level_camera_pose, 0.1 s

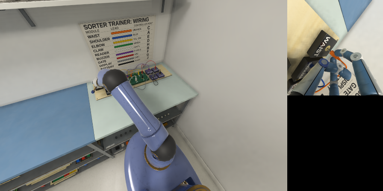R -417 592 641, -54 59 60, -37 -81 46, 18, tips 0 28 100, 12 0 144, -11 0 143. Base. Camera 654, 0 77 64, 100 0 0
R396648410446559560463419546018t500500500i500500500m500500500 B500500500

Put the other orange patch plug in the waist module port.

R396649410446559560463419546003i485498492m515498493
